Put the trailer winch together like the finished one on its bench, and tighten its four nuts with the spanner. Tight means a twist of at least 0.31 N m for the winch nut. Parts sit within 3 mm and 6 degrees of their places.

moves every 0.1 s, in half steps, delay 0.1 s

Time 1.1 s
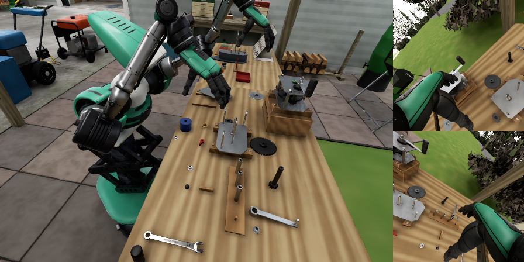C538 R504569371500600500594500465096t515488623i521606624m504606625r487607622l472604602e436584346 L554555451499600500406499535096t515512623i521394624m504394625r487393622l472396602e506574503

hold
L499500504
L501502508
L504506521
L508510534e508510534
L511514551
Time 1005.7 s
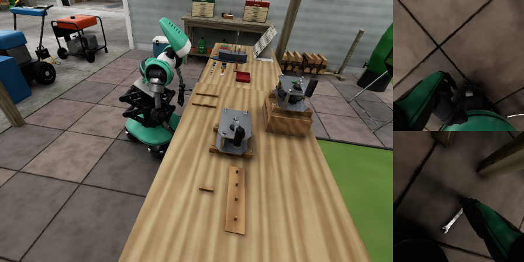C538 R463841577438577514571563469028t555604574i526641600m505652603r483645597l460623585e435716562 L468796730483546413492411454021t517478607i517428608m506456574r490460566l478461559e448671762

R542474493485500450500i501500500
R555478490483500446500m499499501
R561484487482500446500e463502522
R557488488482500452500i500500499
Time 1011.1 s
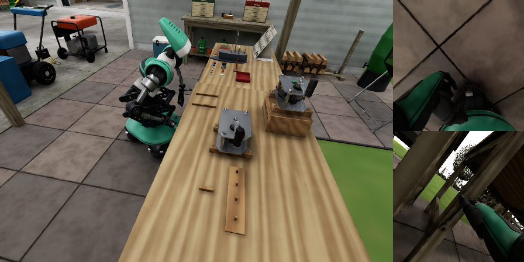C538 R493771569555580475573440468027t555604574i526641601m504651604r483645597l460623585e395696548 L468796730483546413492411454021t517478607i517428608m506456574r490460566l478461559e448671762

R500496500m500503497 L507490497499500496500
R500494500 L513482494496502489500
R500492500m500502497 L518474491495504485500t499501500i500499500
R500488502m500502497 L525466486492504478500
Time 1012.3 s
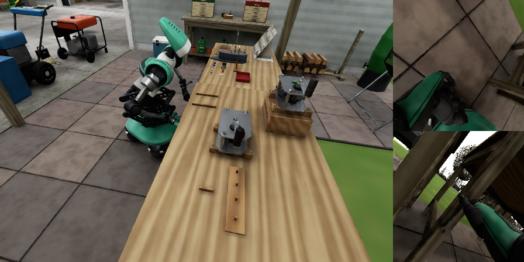C538 R493762570554580475573440468028t555604574i526641600m504653602r483645597l460623585e393692544 L486774722495536407449419471025t517480607i517426608m506456574r490460566l478461559e431665760

R500464502 L540450481487504469500t499501500i499499500
R502462502500500502500m500501499 L542450481487504469500e473516483
R500462502 L542450481487504469500t500502500i500499500
R500462502m500503496 L540452483489504470500
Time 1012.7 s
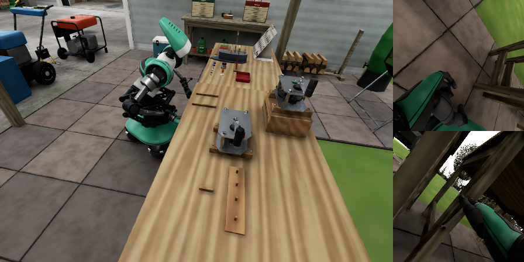C538 R493754571553581475574441468028t555604574i526641600m505653603r483645597l460623585e392689541 L495762718500529404429432480027t516482607i516425608m506456574r490460566l478461559e422669755

R502460502m500502497 L542450481487506469500i500499500
R500462502 L540452483487506469500
R499464504 L538454481487504469500i500499500
R499464504 L535456474489504470500
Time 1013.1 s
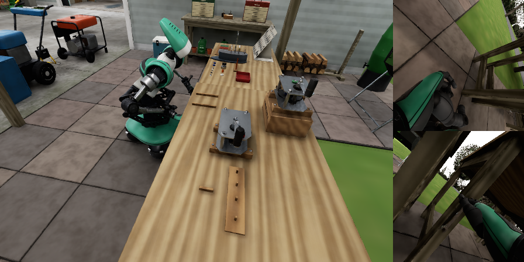C538 R493747571553581475574441468028t555604574i526641600m505654601r483645597l460623585e391686540 L502753714501522402417446487028t516483607i516424608m506456574r490460566l478461559e419674752

R499462504m499501499 L531458463489506472500
R502462502 L525464444488508475500e499526482
R502464502e502486490 L516474426490508478500
R501464504 L512480413492508478500
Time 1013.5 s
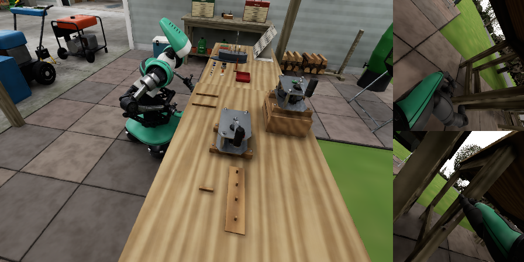C538 R493738572554580475574441468028t555604574i526641600m504654601r483645597l460623585e391682537 L509744703499513401407464496029t517483607i516423608m506456574r490460566l478461559e418681746

R499468504 L509486408491508480500
R501468504 L513480407491508480500e506534477
R500476502m500501500 L508482412491508482500
R500486502 L507486442494506487500
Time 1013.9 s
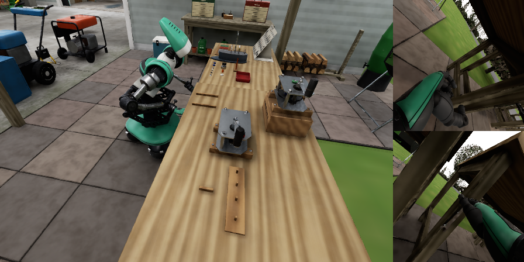C538 R493733573553581475574441468028t555604574i526641600m504654602r483645597l460623585e391681536 L510741686495508400403476502029t516483607i516423608m506456574r490460566l478461559e418687742

L502494476
Rm501502498
hold
Rm501501499
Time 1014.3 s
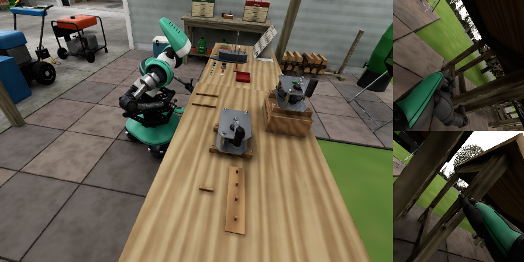C538 R493732573553581475574441468028t555604574i526641600m504654602r483645597l460623585e390680536 L511740681494507400402480505029t516483607i516423608m506456574r490460566l478461559e419690740

Rm500501499
L498502502
Ri500499500
Rm500501498
hold
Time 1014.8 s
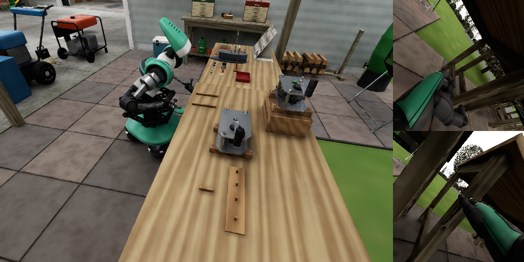C538 R493732573554581475574441468027t555604574i526639602m505654602r483645597l460623585e390680536 L511740681494507400402480505029t516483607i516423608m506456574r490460566l478461559e419690740

Ri501505494m500501497
hold
Rm499503495
Ri500504495m499503494 Le506494511
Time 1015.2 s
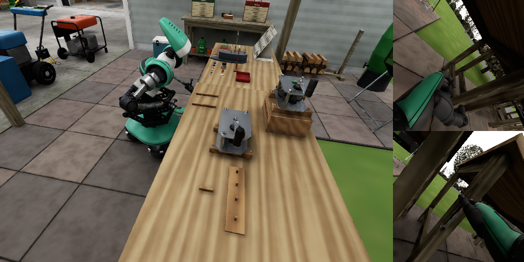C538 R493732573554581475574441468027t555604574i527640601m505651605r483645597l460623585e390680536 L511740681494507400402480505029t516483607i516423608m506456574r490460566l478461559e419690740

Rm499504493 Le519480530
Rm500505492 Le529472544
Rm500506491 Le534468545
Rm500506490 Le537470541
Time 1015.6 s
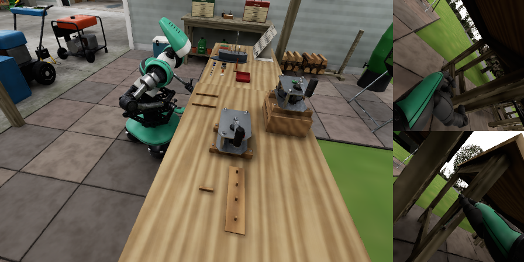C538 R493732573553581475574441468028t555604574i526641600m504652604r483645597l460623585e390680536 L511740681494507400402480505029t516483607i516423608m506456574r490460566l478461559e424686747

Rm500506489 Le538470537
Rm500507488
Rm501506488 Le512492510
Rm501503492
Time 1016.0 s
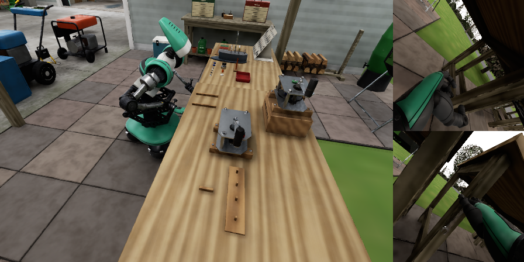C538 R493732573553581475574441468030t555604574i526641600m504658594r483645597l460623585e390680536 L511740681494507400402480505029t516483607i516423608m506456574r490460566l478461559e428682752

Rm501501497
Rm500499501
Rm500499503
Rm500499503
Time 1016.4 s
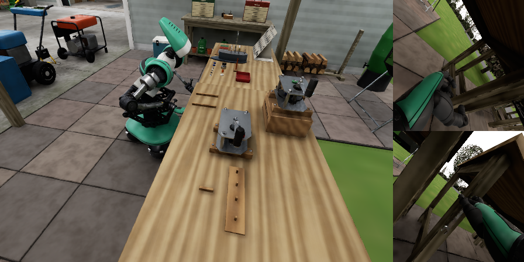C538 R493732573554581475574441468031t555604574i526641600m505659591r483645597l460623585e390680536 L511740681494507400402480505029t516483607i516423608m506456574r490460566l478461559e429681753

Rm500499503
Rm499499503
Rm499499503
Rm499499502
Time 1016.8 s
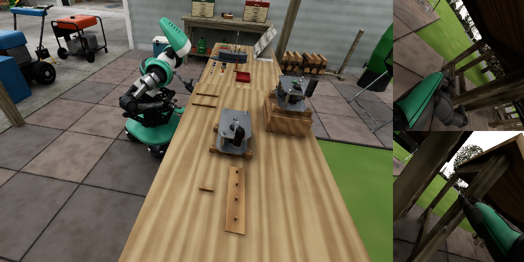C538 R493732573554581475574441468030t555604574i526641600m504657596r483645597l460623585e390680536 L511740681494507400402480505029t516483607i516423608m506456574r490460566l478461559e429681753

Ri500499500m500499501
Rm500501500
Rm500501500
Ri501505494m500499502
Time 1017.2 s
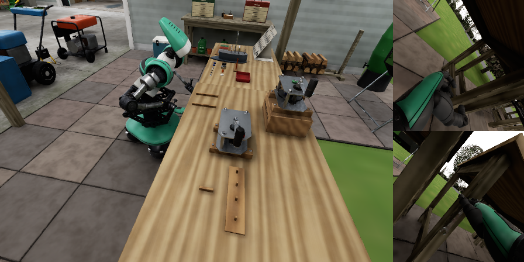C538 R493732573554581475574441468028t555604574i526638604m504656599r483645597l460623585e390680536 L511740681494507400402480505029t516483607i516423608m506456574r490460566l478461559e429681753

hold
Rm501499502
Rm501499501
Rm500498502
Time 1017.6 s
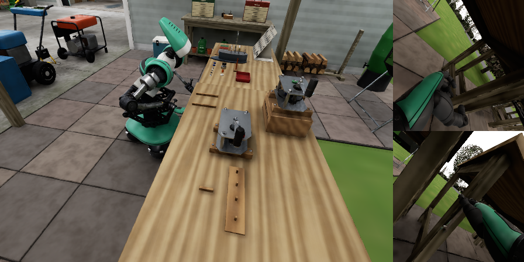C538 R493732573554581475574441468028t555604574i527640601m504654602r483645597l460623585e390680536 L511740681494507400402480505029t516483607i516423608m506456574r490460566l478461559e429681753

Ri500503496m500496504
Rm500503496
Rm500505492
Rm500507490
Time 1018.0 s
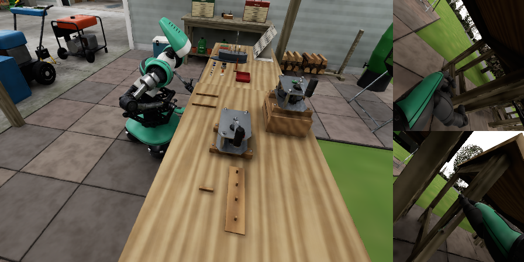C538 R493732573554581475574441468026t555604574i526640601m505650607r483645597l460623585e390680536 L511740681494507400402480505029t516483607i516423608m506456574r490460566l478461559e429681753

Rm500504493
Rm500502497
Rm500502496
Rm500501498
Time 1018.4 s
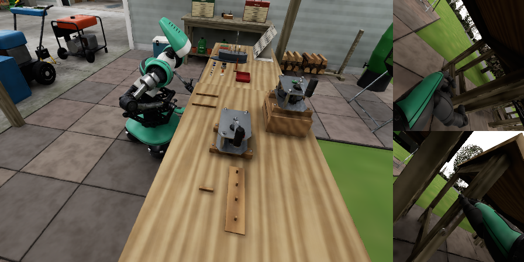C538 R493732573554581475574441468027t555604574i526640601m505652601r483645597l460623585e390680536 L511740681494507400402480505029t516483607i516423608m506456574r490460566l478461559e429681753

Rm500502498
Rm499503498
Rm499501500
hold
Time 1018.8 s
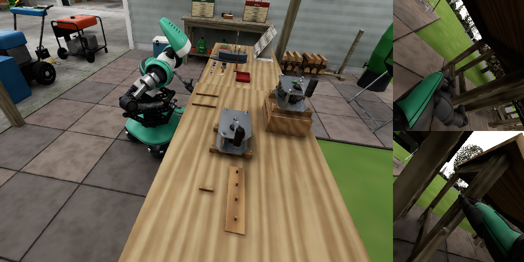C538 R493732573554581475574441468028t555604574i526640601m504654599r483645597l460623585e390680536 L511740681494507400402480505029t516483607i516423608m506456574r490460566l478461559e429681753

hold
Rm501500500
hold
hold
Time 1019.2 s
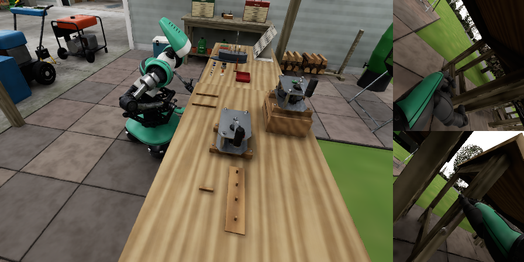C538 R493732573554581475574441468028t555604574i526641601m504653601r483645597l460623585e390680536 L511740681494507400402480505029t516483607i516423608m506456574r490460566l478461559e429681753

Rm500501500
hold
Rm500500501
Rm500501499
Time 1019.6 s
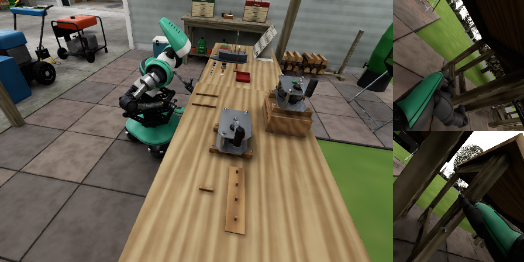C538 R493732573554581475574441468028t555604574i526641601m505653602r483645597l460623585e390680536 L511740681494507400402480505029t516483607i516423608m506456574r490460566l478461559e429681753

hold
hold
hold
hold
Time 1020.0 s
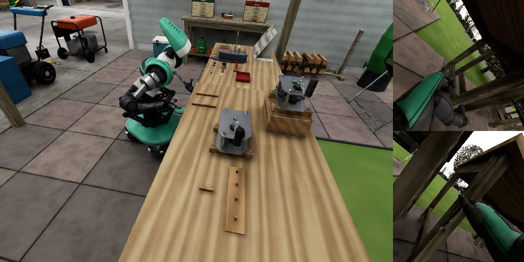C538 R493732573554581475574441468028t555604574i526641601m505653602r483645597l460623585e390680536 L511740681494507400402480505029t516483607i516423608m506456574r490460566l478461559e429681753

R502502498m499502498
R504508499
R504510499
R502510500m500502497
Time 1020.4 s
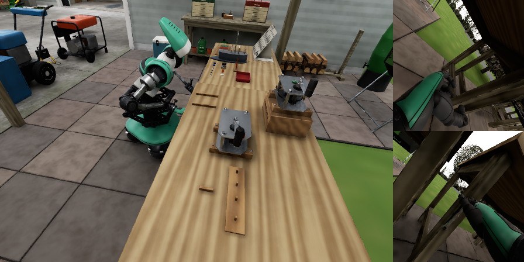C538 R494733573553581475574441468028t555604574i526641601m504654601r483645597l460623585e391681536 L511740681494507400402480505029t516483607i516423608m506456574r490460566l478461559e429681753

Rm500502498
Rm500502497
R500500500m500501499
Rm501499500
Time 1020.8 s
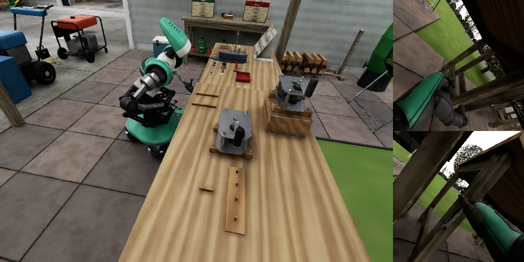C538 R494734573554581475574441468029t555604574i526641601m504655600r483645597l460623585e391682537 L511740681494507400402480505029t516483607i516423608m506456574r490460566l478461559e429681753

Rm501499501
R500498500
hold
hold
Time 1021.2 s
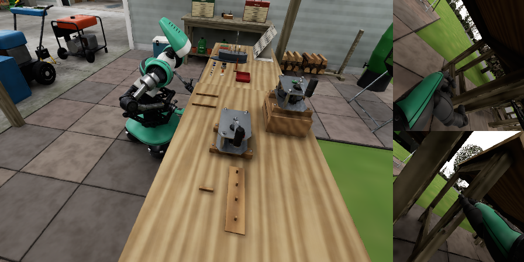C538 R494734573554581475574441468028t555604574i526641601m505654602r483645597l460623585e391682537 L511740681494507400402480505029t516483607i516423608m506456574r490460566l478461559e429681753

hold
hold
hold
Rm499500499
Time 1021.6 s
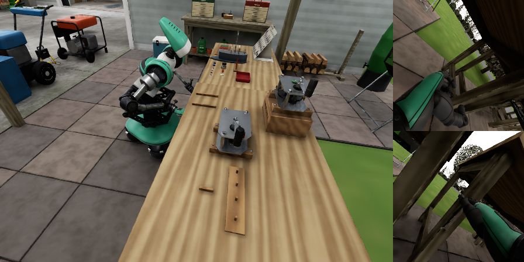C538 R494734573554581475574441468028t555604574i526641600m505653602r483645597l460623585e391682537 L511740681494507400402480505029t516483607i516423608m506456574r490460566l478461559e429681753

hold
hold
Rm500500501
hold
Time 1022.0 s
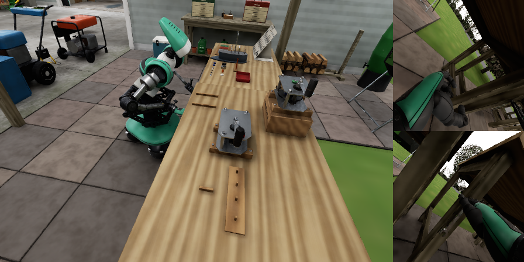C538 R494734573554581475574441468028t555604574i526641600m504653602r483645597l460623585e391682537 L511740681494507400402480505029t516483607i516423608m506456574r490460566l478461559e429681753

Rm500501500
Rm500502498
hold
Rm500503496
